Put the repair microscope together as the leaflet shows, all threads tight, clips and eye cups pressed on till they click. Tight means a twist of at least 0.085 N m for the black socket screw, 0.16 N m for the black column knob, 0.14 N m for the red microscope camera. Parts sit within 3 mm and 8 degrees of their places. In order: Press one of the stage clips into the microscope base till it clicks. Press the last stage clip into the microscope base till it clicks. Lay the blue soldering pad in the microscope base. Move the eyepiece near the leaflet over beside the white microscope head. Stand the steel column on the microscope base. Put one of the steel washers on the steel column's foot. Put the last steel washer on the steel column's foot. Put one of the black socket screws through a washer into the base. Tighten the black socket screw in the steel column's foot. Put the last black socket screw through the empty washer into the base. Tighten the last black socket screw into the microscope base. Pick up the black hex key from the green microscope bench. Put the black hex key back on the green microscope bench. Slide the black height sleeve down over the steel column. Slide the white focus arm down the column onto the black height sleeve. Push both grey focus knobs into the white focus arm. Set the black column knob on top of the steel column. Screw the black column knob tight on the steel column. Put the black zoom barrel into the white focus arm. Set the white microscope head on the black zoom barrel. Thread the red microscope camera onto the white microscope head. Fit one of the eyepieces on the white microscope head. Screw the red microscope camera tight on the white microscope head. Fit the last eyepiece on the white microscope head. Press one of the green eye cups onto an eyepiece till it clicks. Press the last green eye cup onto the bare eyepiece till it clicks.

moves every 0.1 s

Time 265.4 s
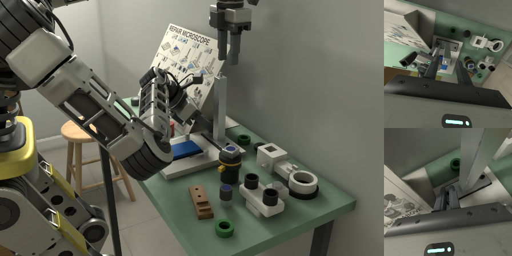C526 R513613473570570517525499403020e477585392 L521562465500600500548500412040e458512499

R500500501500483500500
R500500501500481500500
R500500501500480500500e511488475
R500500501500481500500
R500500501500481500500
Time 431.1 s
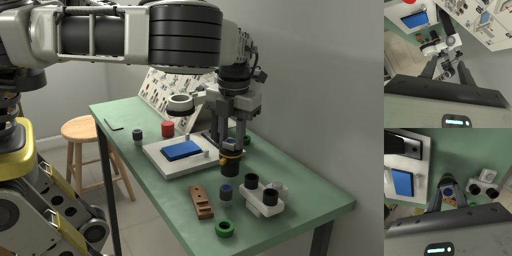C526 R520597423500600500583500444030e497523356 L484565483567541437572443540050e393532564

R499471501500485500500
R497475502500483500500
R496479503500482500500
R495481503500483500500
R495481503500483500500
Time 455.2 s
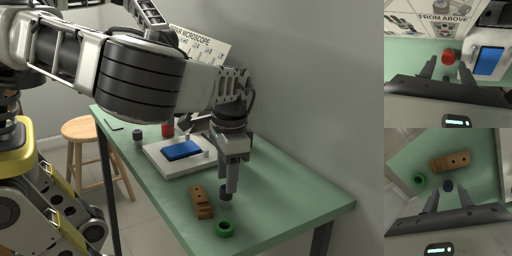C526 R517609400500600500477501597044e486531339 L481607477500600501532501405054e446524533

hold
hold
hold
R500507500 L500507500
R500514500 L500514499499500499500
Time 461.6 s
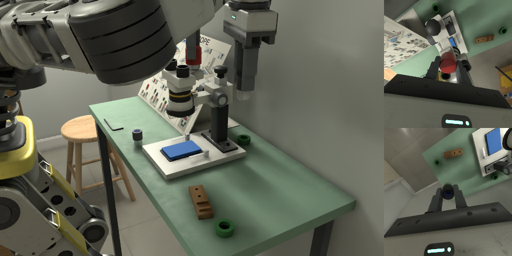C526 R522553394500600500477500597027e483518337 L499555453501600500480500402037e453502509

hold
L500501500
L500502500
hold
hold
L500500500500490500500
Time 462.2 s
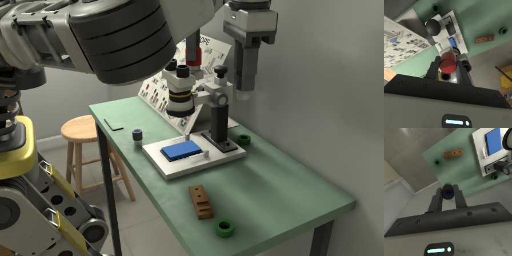C526 R521553394500600500477500597027e483518337 L499556453501600500482500402037e453502509

L500500500500479500500
L500500500500465500500
L500500500499451500500e497491498
L500500500499444500500e496489497
L500500501500444500500e496490497
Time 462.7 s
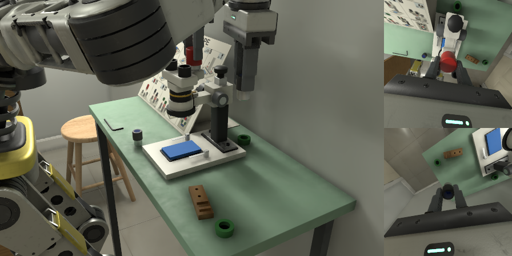C526 R521553394500600500477500597027e483518337 L499556453501600500555500416037e452499508

L500500501500444500500e497490497
L500500501499444500500e496490497
L500500501499443500500e496490496
L500500501500444500500e496490496
L500500501500444501500e496489494
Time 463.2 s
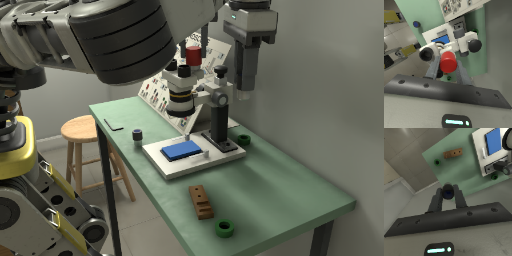C526 R522553394500600500476500597027e483518337 L500556453501600500600499502038e450494506

L500500500499444500500
L499500501499443500500
L499500500499444500500
R500500500 L499500500500444500500
L499501500500444500500e494487489
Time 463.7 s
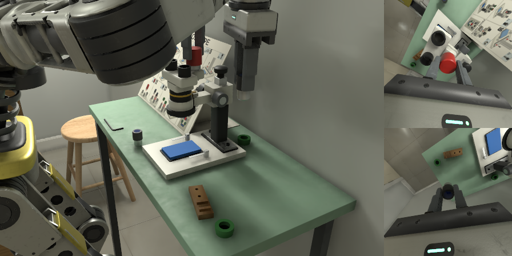C526 R522553394500600500477500597027e483518337 L500556453501600500551500586037e448488503

L500501500499444500500e493487488
L500500499499444500500
L500500500500443500500
L500500500499443500500
L500500500499444500500e497494494
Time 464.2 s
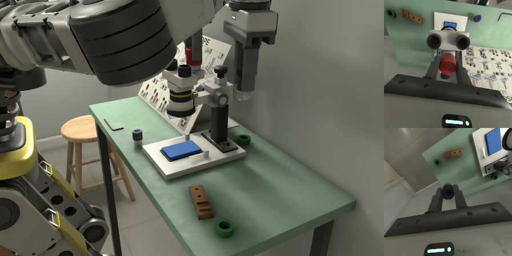C526 R522553394500600500477500597027e483518337 L499556453501600500454501589038e444482497

L501500500500444500500e501500499
L501500501499444500500
L500500502499444500500e499498500
L499500501499443500500e500501503
L500500502499446500500e499499499
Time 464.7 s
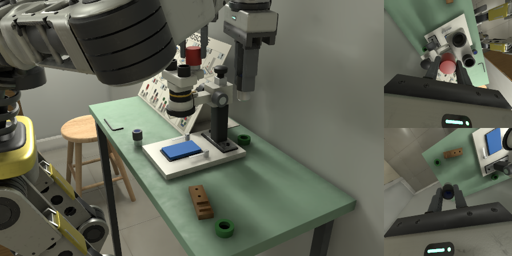C526 R522553394500600500477500597027e483518337 L500556453501600500400501508037e444482496

L500500501500457500500e497496494
L499500500500470500500
L499500500500483500500
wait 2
L500501500
L500501500500500500500
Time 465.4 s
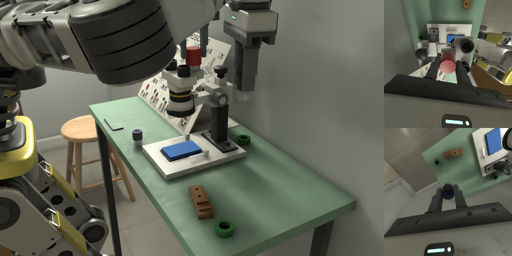C526 R522553394500600500476500597027e483518337 L500556453501600500404501473037e443480494

L500501500500507500500
L500501500500518500500
L500501499500533500500
L500501499500544500500
L500501500500549500500
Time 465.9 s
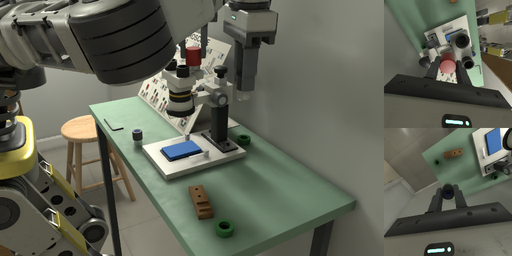C526 R522553394500600500476500597027e483518337 L499556453501600501402501517037e445483497

L500501500500550500500
L500501500500550500500
L500501500500551501500
L500501500500551501500
L500501500500550500500
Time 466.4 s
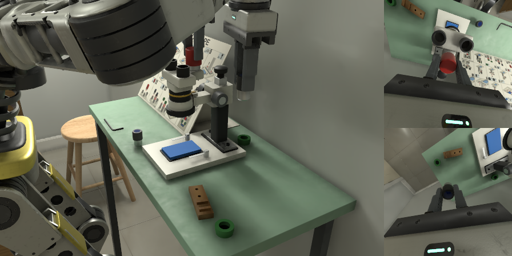C526 R522553394500600500477500597027e483518337 L499556453501600500457500590037e448489503

L500501500500550500500e504509506
L500501500500550500500e504509505
L500501499500550501500e504510505
L500501500500550501500
L500501500500551500500
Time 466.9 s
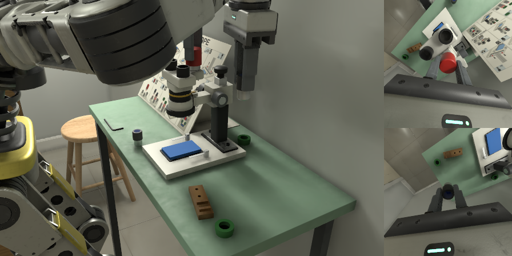C526 R522553394500600500477500597027e483518337 L499556453501600500547500588037e450494506

L500501500500551500500
L500501499500550500500
L500501499500550501500
L500500500501550501500
L500500500500550500500
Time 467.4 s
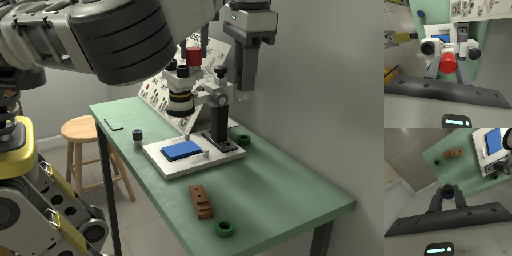C526 R522553394500600500476500597027e483518337 L500556453501600500598499522037e452499508

L500500500500551500500e502506502
L500500500501551500500e502505500
L499500500501550500500e502506501
L499500500500550500500e502507502
L499500500500550500500e502507501
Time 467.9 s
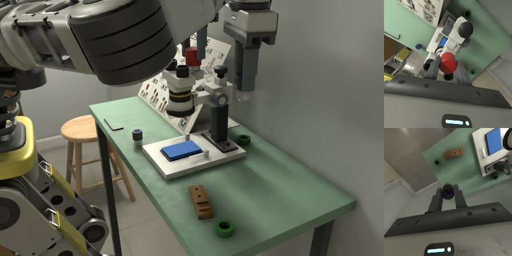C526 R522553394500600500477500597027e483518337 L500556453501600500568499427037e453503509

Re499497500 L500500500501550500500e502507501
L500501500501551500500e502507501
L500501500501551500500e502506501
L500500500501550500500e502506501
L500501500500548500500e501505501
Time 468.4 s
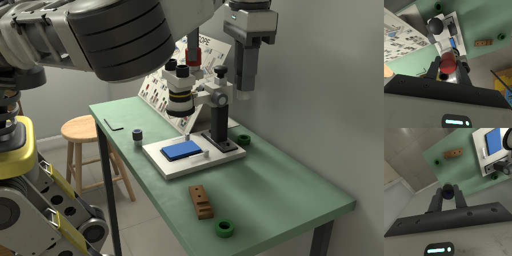C526 R522553394500600500476500597027e483517337 L500556453501600500480501402037e454507509

L500501500500538500500e501504501
L500500500500526500500
L500500500500513500500
L500500500500504500500
hold
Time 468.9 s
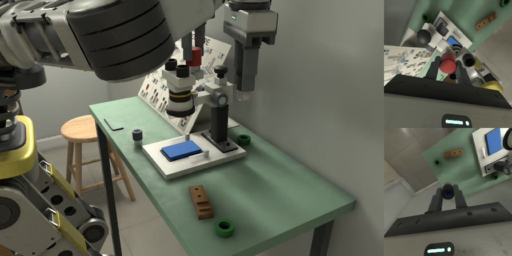C526 R522553394500600500477500597027e483517337 L500556453501600500442501418037e455508509

hold
L500501500500500500515
L500501500500500500511
hold
hold
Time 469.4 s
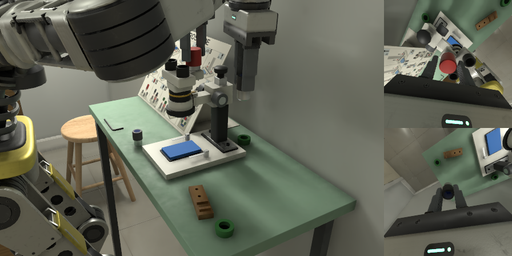C526 R522553394500600500477500597027e483517337 L500556453501600500442501419048e455508509

L500499500500495500500
L499499500500486500500
L499500500499473500500
L500500500499458499500
L500500501500449500500
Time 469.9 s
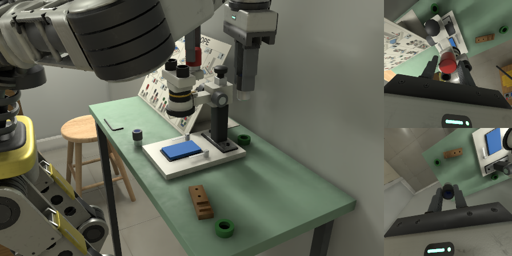C526 R522553394500600500477500597027e483517337 L499556453501600500488500401048e454507510

L500500500500447500500
L500500499499447500500
L500500500499446500500e497491499
L500499501499446500500
L500499500499446500500
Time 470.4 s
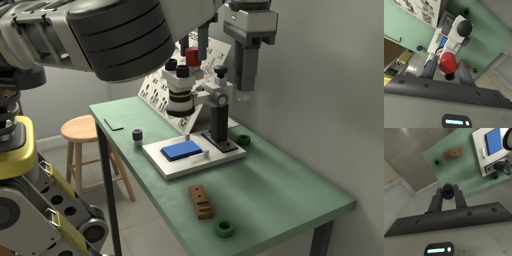C526 R522553394500600500476500597027e483518337 L499556453501600500571499429048e453503509

L500500500500446500500
L500500500500447500500
L500500500499447500500
L500500500499446500500
L500500500499446500500e496489496
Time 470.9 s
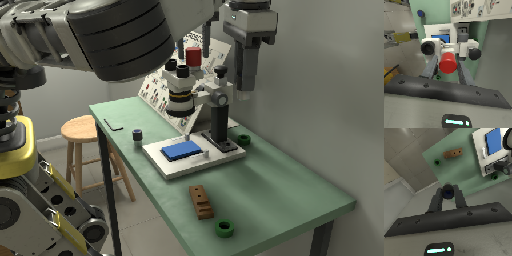C526 R522553394500600500476500597027e483517337 L499556453501600500595500532048e452499508

L500500499500447500500
L500500500500447500500
L500500500499446500500
L500500500499446500500
L500500500500447500500
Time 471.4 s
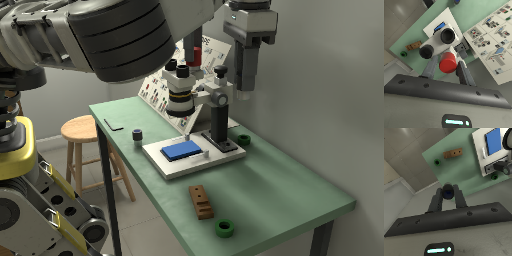C526 R522553394500600500476500597027e483518337 L500556453501600499533500594048e450494506

L500500500500447500500
L500500500499446500500e494486493
L500500500499446500500
L500500500500447500500
L500500500500447500500
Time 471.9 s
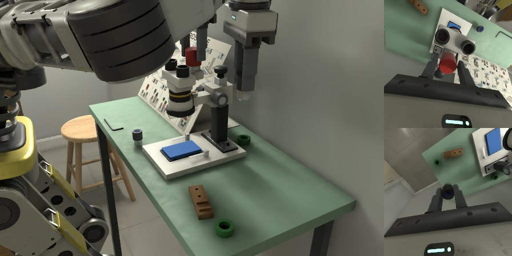C526 R522553394500600500477500597027e483518337 L499556453501600500438501578048e447487502

L500499500499446500500
L500499500499446500500
L500500500500447500500
L500500500500454500500
L500500500500466500500
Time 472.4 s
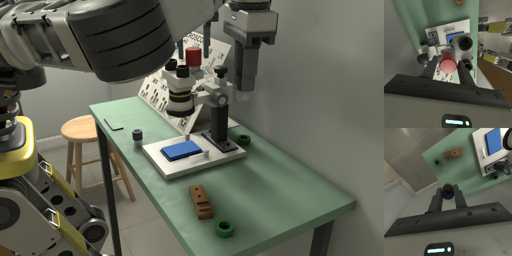C526 R522553394500600500477500597027e483518337 L500556453501600500401501487048e444482496

L500500500500480500500
L500500500499492500500
L500500500
L500500500500500500500
hold
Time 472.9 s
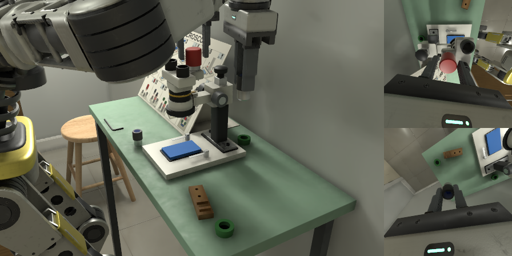C526 R522553394500600500477500597027e483518337 L500556453501600500403501475048e444481495

hold
L500500501500500500460
L500500500500500500460
L500500500500500500460
L500500500500500500490
L500500500500505500490
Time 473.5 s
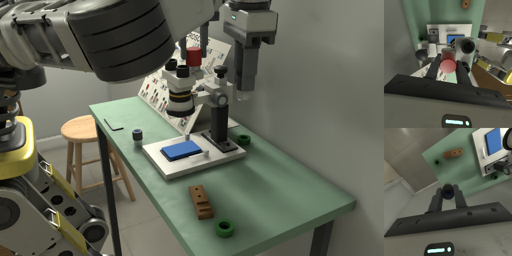C526 R522553394500600500477500597027e483518337 L500556453502600500403502475037e444481495

L500500500500514500490
L500500500500528501500
L500500500501542501500
L499500500501550500500
L499500500500553500500
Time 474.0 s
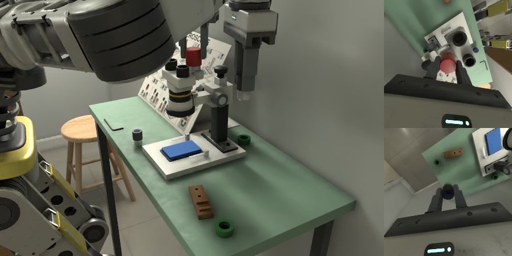C526 R522553394500600500477500597027e483518337 L500556453501600500403501524037e446485499

L500500500500554500500e505509509
L500500500501554500500
L500500500501553500500
L500500500500553500500
L500500500500554500500
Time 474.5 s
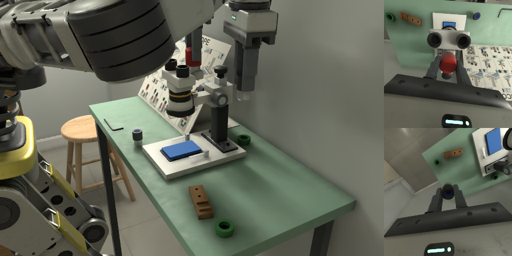C526 R522553394500600500477500597027e483518337 L500556453501600500478500598037e449491504

L500500500501554500500
L500500500500553500500
L500500500500553500500
L500500500500554499500e502507504
L500500500500554500500
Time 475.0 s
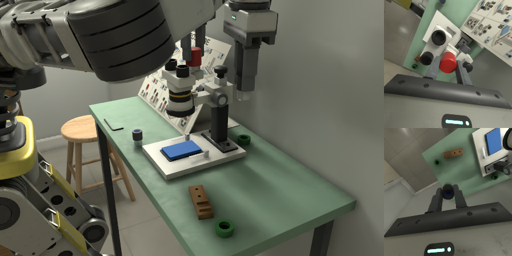C526 R522553394500600500477500597027e483518337 L499556453501600500571500571037e451496507

L500500500500554500500
L500500500500554500500
L500500500500553500500
L500500500500553500500
L500500500500554500500
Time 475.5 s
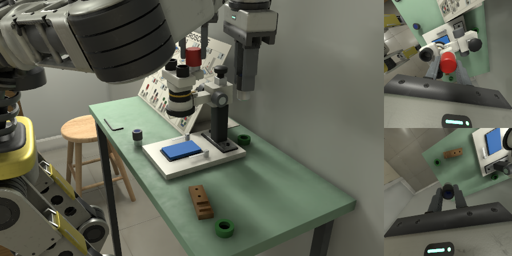C526 R522553394500600500477500597027e483518337 L500556453501600500598500478037e453502508

L500500500500554500500
L500500500500554500500e501504502
L500500500500554500500
L500500500500553500500
L500500500500553500500
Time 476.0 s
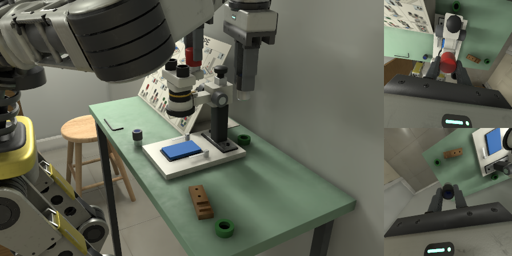C526 R522553394500600500477500597027e483518337 L500556453501600500533500406037e454505509

L499499500501554500500
L499499499501554500500
L500499500500547500500
L500499500500534501500
L500499500500520501500
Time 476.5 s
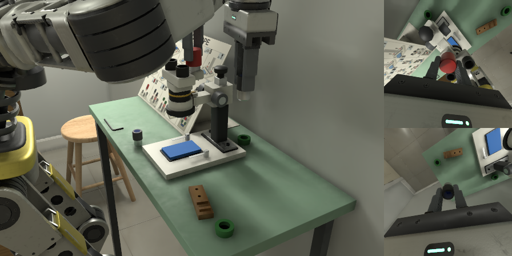C526 R522553394500600500477500597027e483518337 L500556453501600500448501414037e455508510

L499499500500509500500
L499499500
hold
hold
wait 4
L499499500500500500515
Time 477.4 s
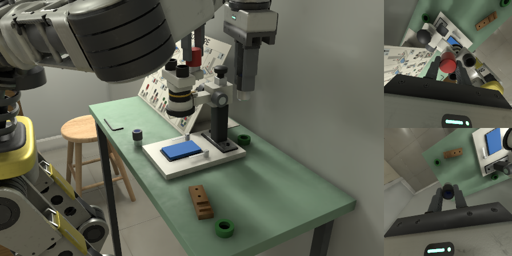C526 R522553394500600500477500597027e483518337 L499556453501600500442501419037e455509510

L500499500500500500511
hold
hold
L500501500500495501500
L500501500500486501500
